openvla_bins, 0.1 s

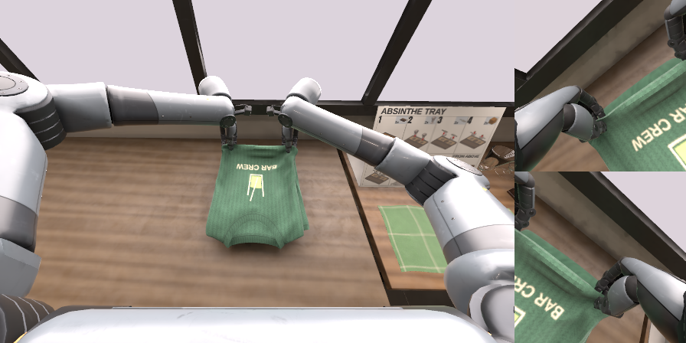R 109 -88 688, -1 86 51, 2 -51 86, 3, tips 13 37 123, 24 56 125, 6 57 124, -13 52 121. L -96 -93 689, -1 86 51, -2 51 -86, 1, tips 17 -45 122, 25 -63 124, 6 -63 125, -14 -59 121. Base. Head 0 52. Camera 623, 0 -62 -79

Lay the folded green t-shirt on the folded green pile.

128 127 134 127 128 129 0 128 128 128 128 128 128 128 128 128 128 128 128 128 127 134 125 128 128 0 128 128 128 128 128 128 128 128 128 128 128 128 128 128 128 128 128
